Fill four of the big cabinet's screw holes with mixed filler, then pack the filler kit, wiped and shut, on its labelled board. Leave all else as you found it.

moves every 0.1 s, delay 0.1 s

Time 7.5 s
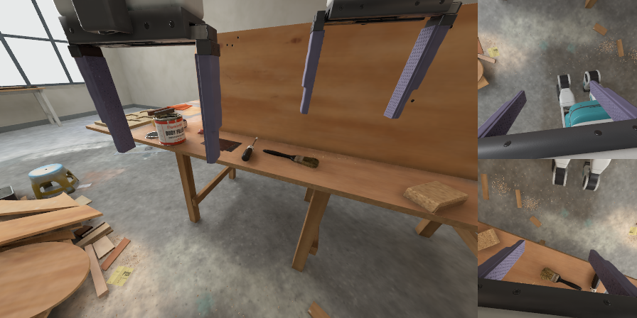C529 R545513321500600500403500523128e569481259 L472522301500600500597500477128e407489288 E513529

hold
R500498500 L500498500
R500494500e500494500 L500494500e500494500
R500489500e501488500 L500489500e500488500
R500484500e501483500 L500484500e499483500
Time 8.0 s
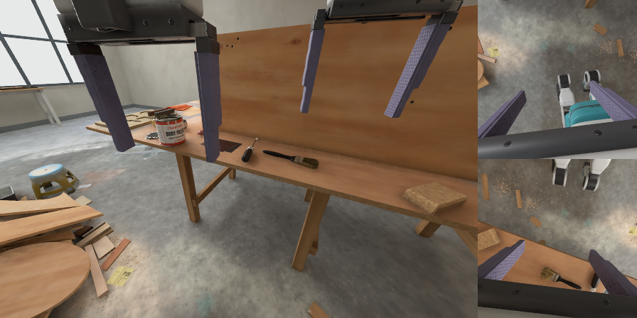C529 R545513321500600500403500523128e568481259 L472522301500600500597500477128e407490288 E513529

R500480500e499481500 L500480500e500480500
R500476500e496480501 L500476500e502478500
R500476500e496479500 L500476500e502479500
R500478500e496478499 L500477500e501479500
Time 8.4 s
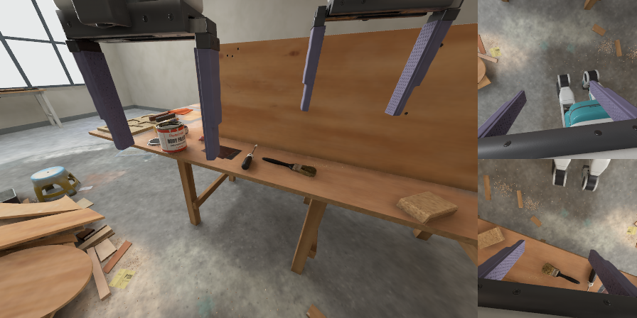C529 R545511321500600500403500523128e568482259 L472520301500600500597500477128e407490288 E513529

R500479500e498479499 L500479500e500480500
R500479500e499480500 L500480500e500480500
R500481500e502481501 L500482500e499480500
R500481500e502480500 L500481500e499480500
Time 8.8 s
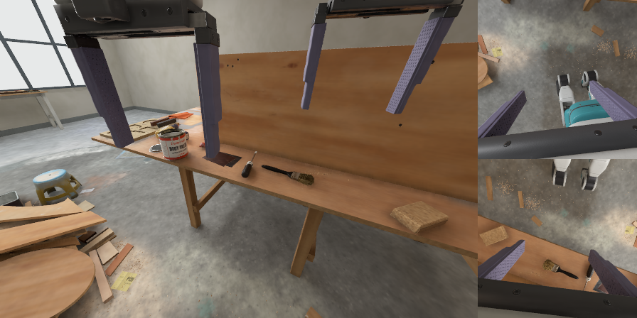C529 R545511321500600500403500523128e567481259 L472520301500600500597500477128e407490288 E513529

R500480500e500480500 L500480500e500480500
R500479500e498479500 L500479500e500480500
R500481500e501481501 L500481500e500480500
R500482500e502481501 L500482500e499481500
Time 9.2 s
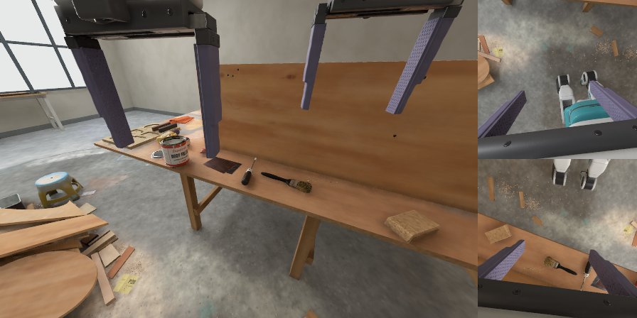C529 R545511321500600500403500523128e567481259 L472520301500600500597500477128e407490288 E513529

R500481500e501481500 L500481500e499481500
R500480500e499480500 L500480500e500480500
R500480500e499480500 L500480500e500480500
R500480500e499480500 L500480500e500480500
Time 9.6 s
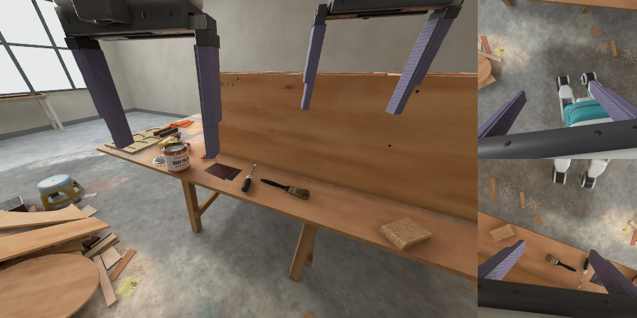C529 R545511321500600500403500523128e567481259 L472520301500600500597500477128e407490288 E513529

R500480500e500480500 L500480500e500481500
R500482500e503481501 L500482500e499481500
R500486500e506482500 L500486500e498482501
R500491500e506485499 L500491500e498487501
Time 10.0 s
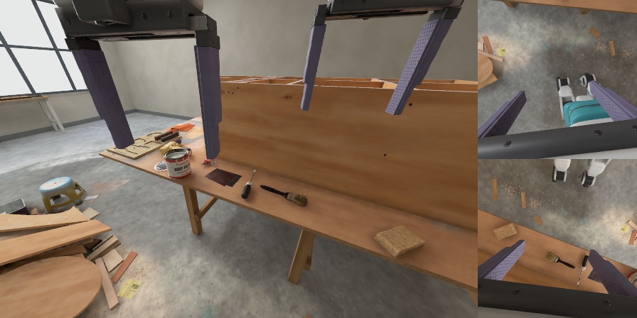C529 R545512321500600500403500523128e567481259 L472521301500600500597500477128e407490288 E513529

R500496501e503493500 L500496500
R500499500
hold
hold
R500499500
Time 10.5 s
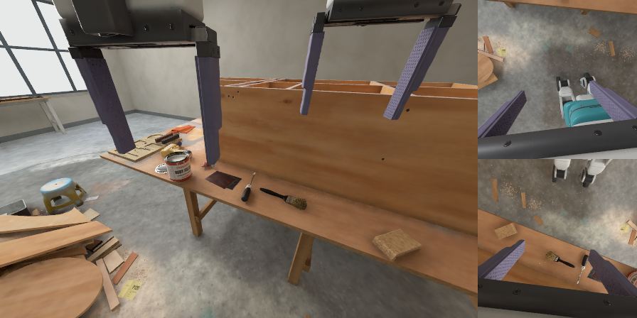C529 R545513321500600500403500523128e569481259 L472522301500600500597500477128e406490288 E513529

hold
B500500504
B500500513
B500500523
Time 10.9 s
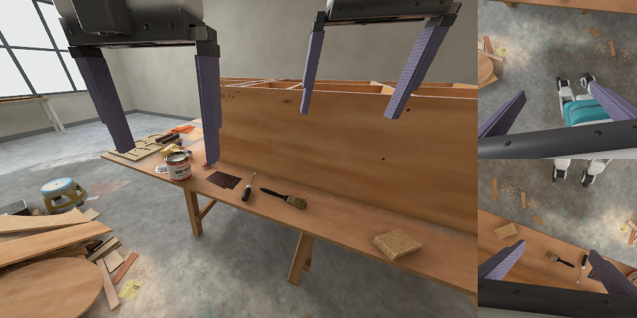C529 R545513321500600500403500523128e569481259 L472522301500600500597500477128e406489288 E513529

B500500533
B501500542
R499500500 L499500500 B501500550
R499500501 B501500557
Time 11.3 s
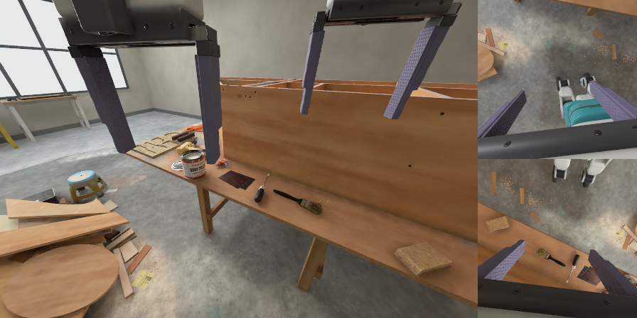C529 R545513321500600500403500523128e569481259 L472522301500600500597500477128e406489288 E513529

B501500563
R499499500 L499499500 B501500568
B500500573
R499500500 B500500576
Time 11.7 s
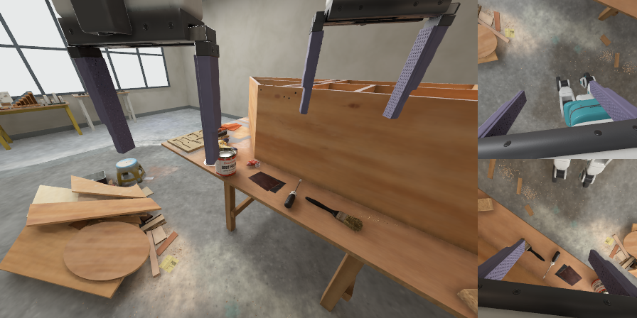C529 R544513321500600500403500523128e568481259 L472522301500600500597500477128e406490288 E513529

B501500577
B501500578
L500500500 B501500577
B501500575
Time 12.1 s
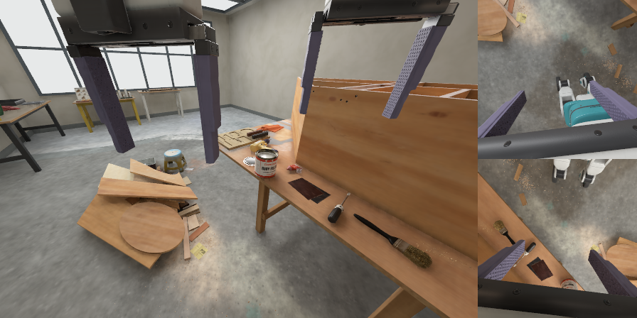C529 R544513321500600500403500523128e568481259 L472522301500600500597500477128e406490288 E513529

B501500571
B501500566
B501500561
L501500500 B501500554
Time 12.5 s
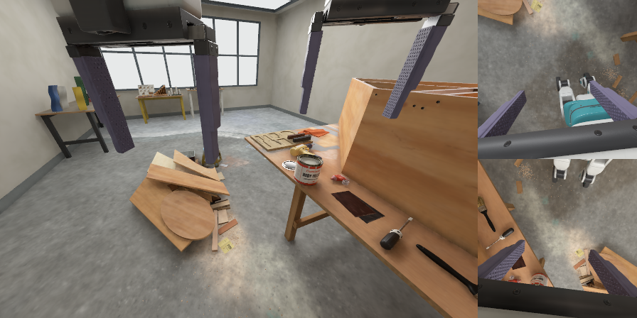C529 R544513321500600500403500523128e568481259 L472522301500600500597500477128e406490288 E513529

B500500547
R501500499 B500500538
B500500529
B501500519
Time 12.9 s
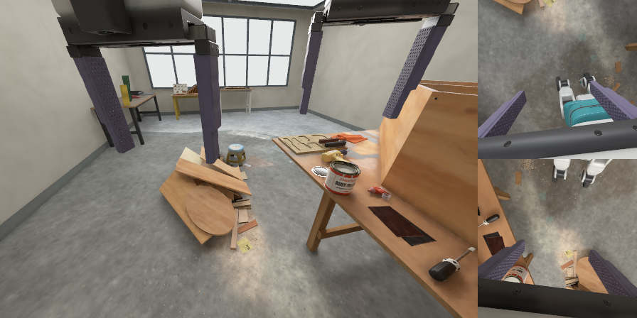C529 R544513321500600500403500523128e569481259 L472522301500600500597500477128e406490288 E513529

L501500500 B501500510
R502500500 B502500503
L501500500 B507500500
B515500501
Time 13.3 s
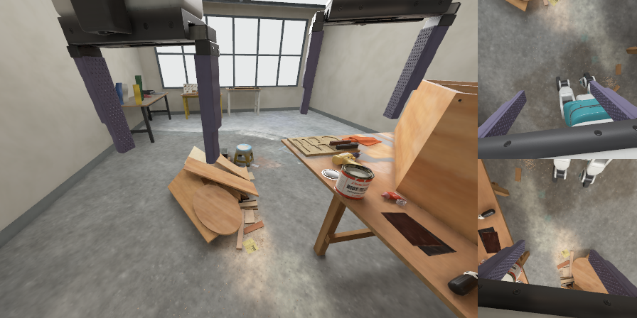C529 R545513321500600500403500523128e569481259 L472522301500600500597500477128e406490288 E513529

B523500503
B530500504
B537500504
B543501505
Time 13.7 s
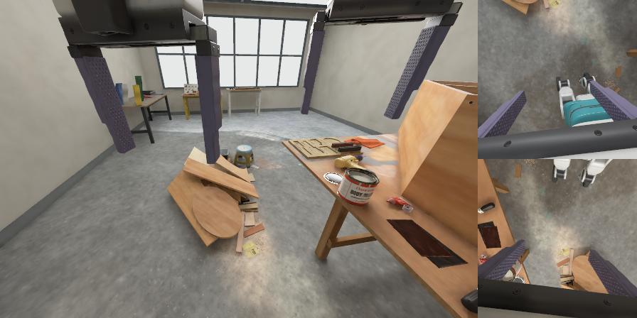C529 R545513321500600500403500523128e569481259 L472522301500600500597500477128e407490288 E513529

B549501506
B554500507
B558500507
B561500507
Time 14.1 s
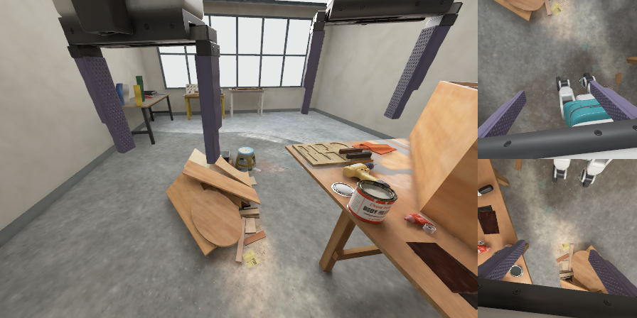C529 R545513321500600500403500523128e569481259 L472522301500600500597500477128e407490289 E513529

B565501507
B567501508
B569500508
B569500508
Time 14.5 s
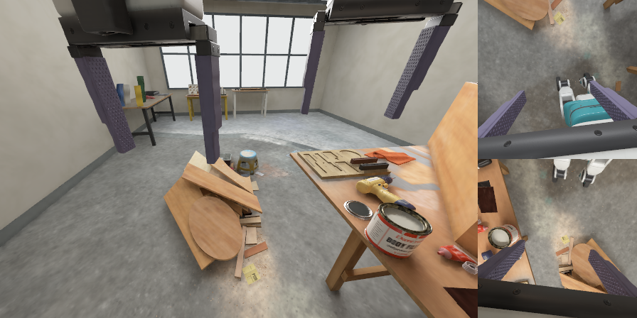C529 R545513321500600500403500523128e569481259 L472522301500600500597500477128e407490288 E513529

B569501508
B568501508
B566500508
B563500507
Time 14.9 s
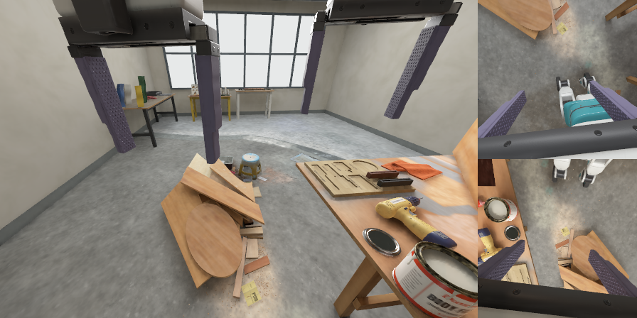C529 R545513321500600500403500523128e569481259 L472522301500600500597500477128e407489288 E513529

B560500507
B556501506
B551501506
B545500505
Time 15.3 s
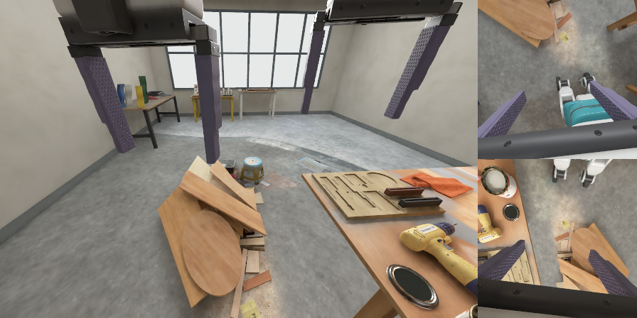C529 R545513321500600500403500523128e569481259 L472522301500600500597500477128e406489288 E513529

B539500505
B533500504
B527500503
B520500502
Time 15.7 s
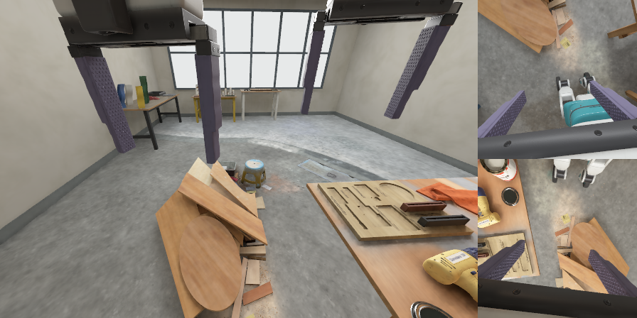C529 R545513321500600500403500523128e569481259 L472522301500600500597500477128e406489288 E513529

B512500501
hold
B501500497
B501500491
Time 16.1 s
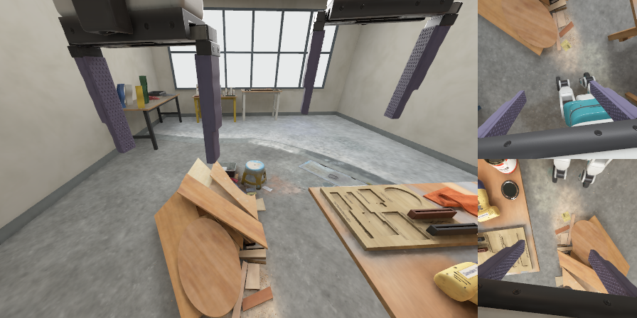C530 R545513321500600500403500523128e569481258 L472522301500600500597500477128e406489288 E513529

R500500501 B503500483
B504500476
B505500469
R501500499 L501500500 B506500463
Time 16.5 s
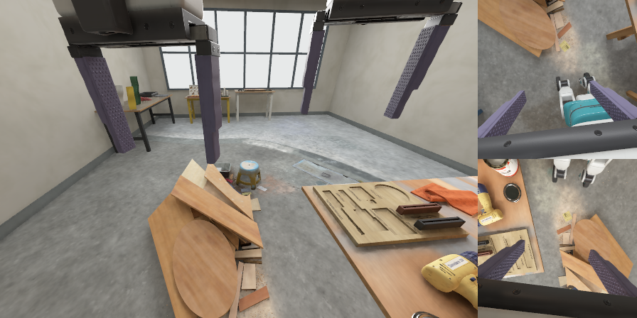C529 R545513321500600500403500523128e569481259 L472522301500600500597500477128e407489288 E513529

B507500457
B508499452
B509499446
B510500441
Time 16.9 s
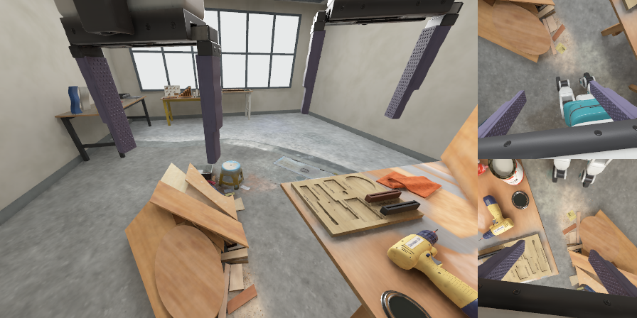C529 R545513321500600500403500523128e569481259 L472522301500600500597500477128e407489288 E513529

R501500500 B511500436
L500500500 B511499432
B511499429
B512499426
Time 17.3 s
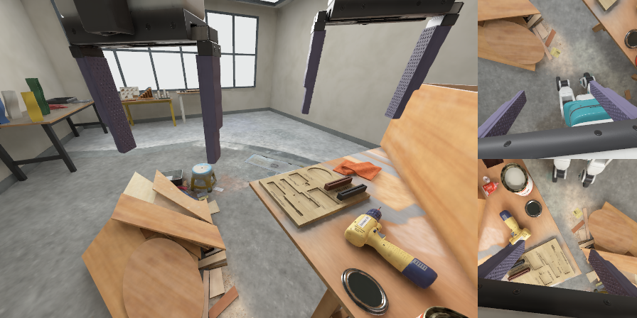C529 R545513321500600500403500523128e571481257 L472522301500600500597500477128e409489291 E513529

B513499423
B513499421
L501500500 B513499419
R501500499 B513499418
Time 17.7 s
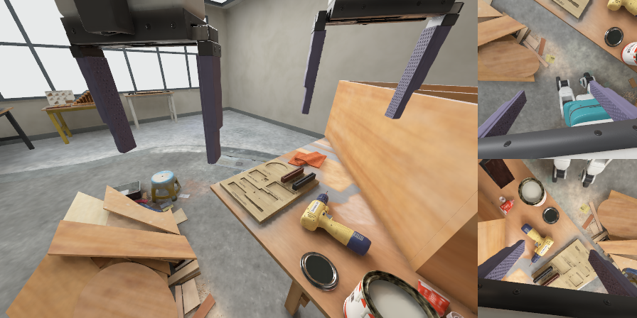C529 R545513321500600500403500523128e569481259 L472522301500600500597500477128e407489288 E513529

B513499418
B513499419
B513499420
B513499421
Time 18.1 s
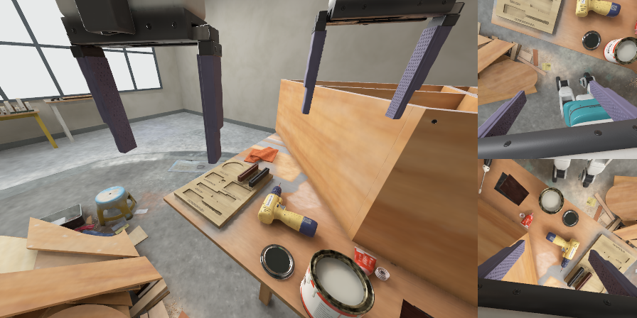C529 R545513321500600500403500523128e570481259 L472522301500600500597500477128e407489288 E513529

B512499423
B512499426
B512500429
B511500433
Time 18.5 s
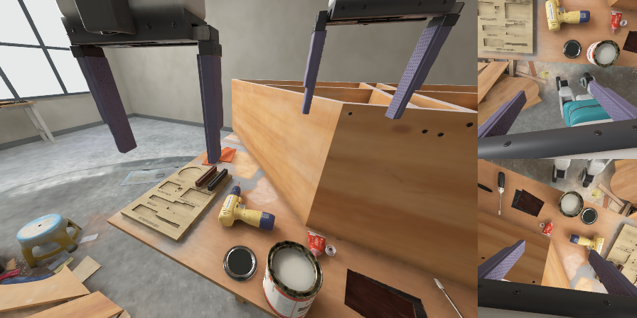C529 R545513321500600500403500523128e570481259 L472522301500600500597500477128e407489288 E513529

R499500500 B510499437
B509499442
B508500447
L499500500 B508500453
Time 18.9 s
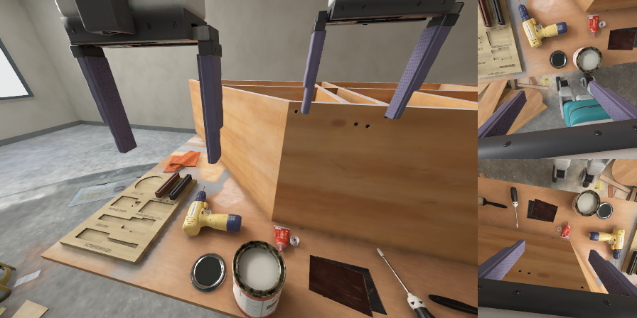C529 R545513321500600500403500523128e569481259 L472522301500600500597500477128e407489288 E513529

B507500458
B506500464
R500500500 B505500471
R499500500 B504500478
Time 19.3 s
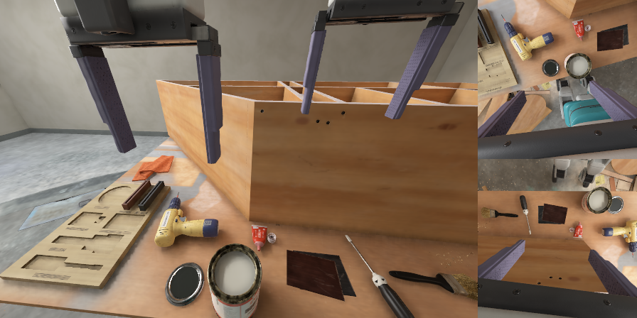C529 R545513321500600500403500523128e569481258 L472522301500600500597500477128e407489288 E513529

B502500484
R498500500 L499500499 B501500491
L499500499
hold
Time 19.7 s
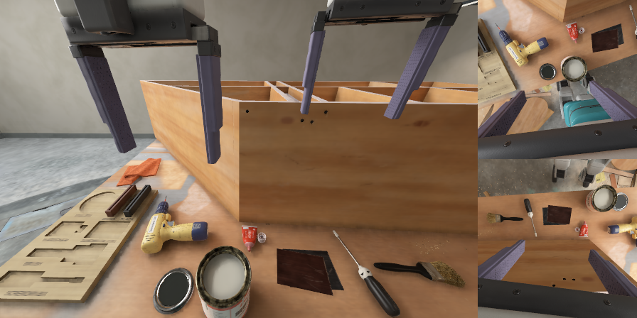C529 R545513321500600500403500523128e569481259 L472522301500600500597500477128e407489288 E513529

hold
hold
hold
E497505
E485526
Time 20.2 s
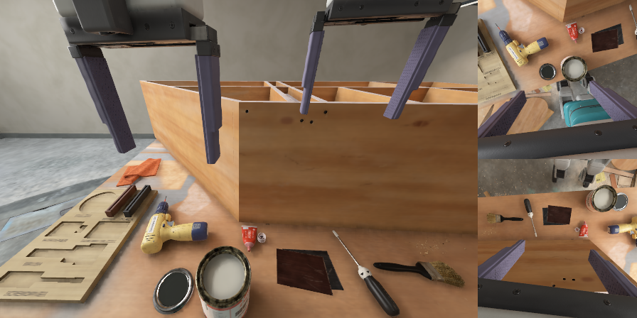C529 R545513321500600500403500523128e569481259 L472522301500600500597500477128e406490288 E513529

E469554
E456576
E455578
E467558
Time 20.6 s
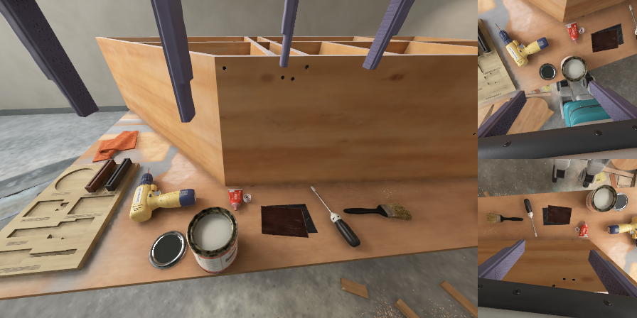C543 R532508329500600500400500509128e564476271 L462517300500600500600500491128e399485279 E505543

hold
hold
hold
hold
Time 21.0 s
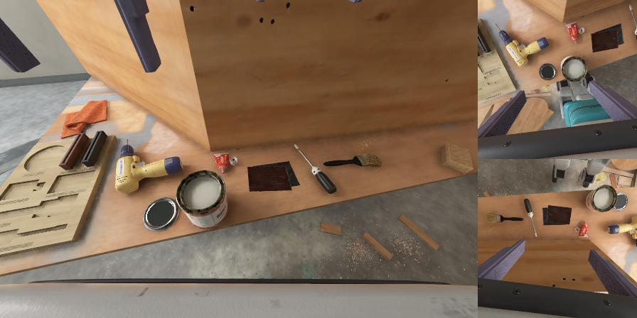C552 R523505335500600500400500501128e560473279 L456514299500600500600500499128e395482273 E500551

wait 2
R500508499500500500460 L496507502500500500460e495501496
R500518498500500500460 L490516504500500500460e489501491
R499530497500500500460 L483528507500500500460e482505486
R499541496 L478538510500500500460e477514489
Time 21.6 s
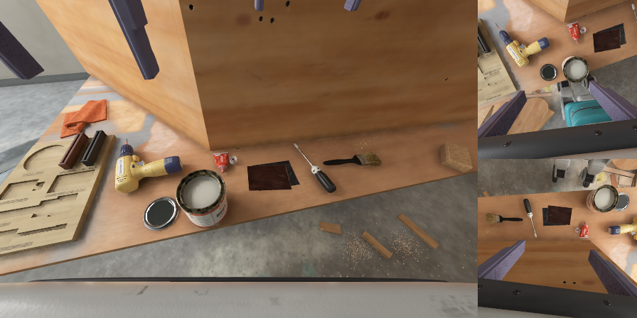C552 R523509334500600500400500501128e564473279 L454518300500600500600500499118e393482271 E500552

R499548495 L475542512500500500460e476522495
R499549495500499501460 L474543513500500500468e476525496
R500549494500499501460 L474544512
R500548494500500500477 L474544511
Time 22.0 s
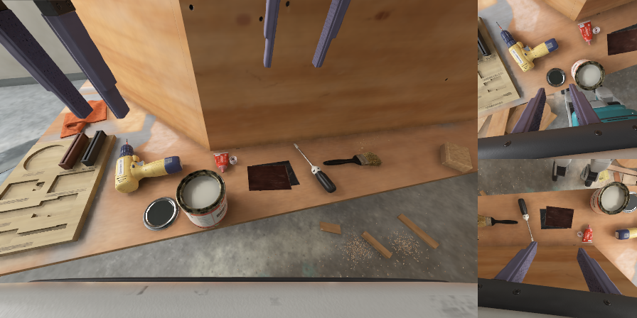C552 R522530332500600500400500500074e575476280 L444536305500600500600500499046e383491268 E500552

R499549494499500500500e511511506 L474543512
R499549495e509511506 L475543512
R500549495500499500500e508512507 L475543512
R500549494e506513508 L476540511
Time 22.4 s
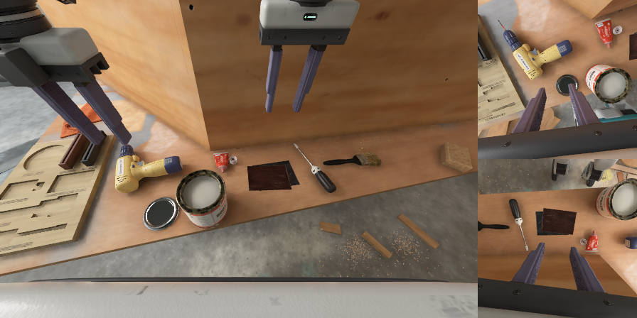C552 R522554329500600500400500500051e581482283 L431558311500600500600500499046e373505264 E500552

R499549494e504514509 L482530508
R499549495e502515511 L488519505
R500547495e500514511 L495509502
R499544495e498514510
